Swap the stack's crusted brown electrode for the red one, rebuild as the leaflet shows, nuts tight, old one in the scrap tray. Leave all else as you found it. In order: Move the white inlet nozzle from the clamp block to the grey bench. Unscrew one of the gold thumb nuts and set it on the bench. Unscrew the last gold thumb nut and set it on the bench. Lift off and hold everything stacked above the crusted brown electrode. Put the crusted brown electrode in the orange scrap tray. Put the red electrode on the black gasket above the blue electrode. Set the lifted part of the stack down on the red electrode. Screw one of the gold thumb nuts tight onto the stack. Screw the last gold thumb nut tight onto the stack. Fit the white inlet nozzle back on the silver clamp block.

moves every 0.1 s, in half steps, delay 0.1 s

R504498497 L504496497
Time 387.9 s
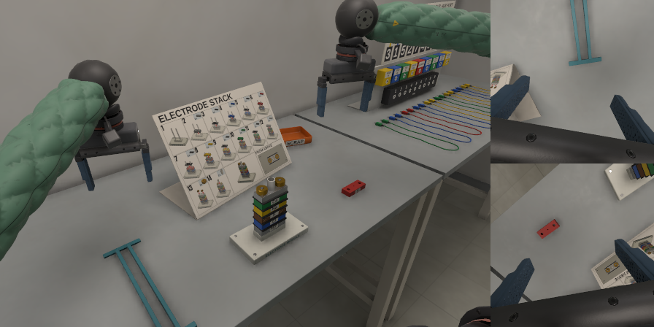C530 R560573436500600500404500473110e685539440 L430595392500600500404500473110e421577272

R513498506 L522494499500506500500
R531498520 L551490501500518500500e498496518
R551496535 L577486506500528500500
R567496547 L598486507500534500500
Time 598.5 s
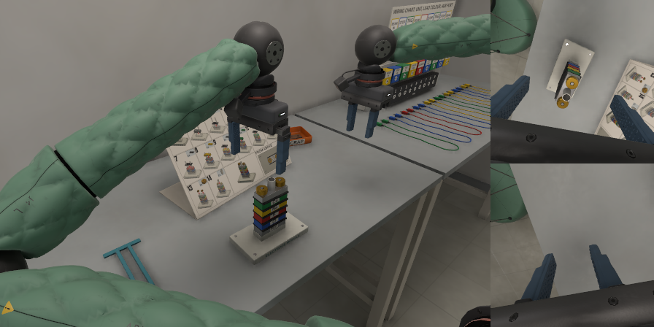C530 R573588438500600500439500579046e700528431 L504580388500600500426500567110e423570305

done
